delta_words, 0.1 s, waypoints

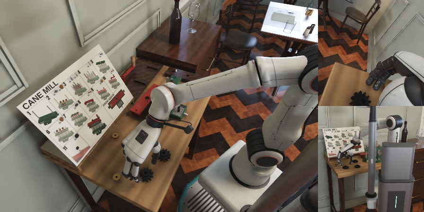R -48 738 377, 2 100 -2, -70 0 -71, 66, tips 21 23 177, 34 110 178, 9 110 178, -14 57 94, -30 56 84. Camera 792, 0 73 69, 100 0 0

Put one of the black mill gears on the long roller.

R left 1 down 2 near 1 tipnear 1 open 1t500500499i501500500m500500500r500500499l500500500
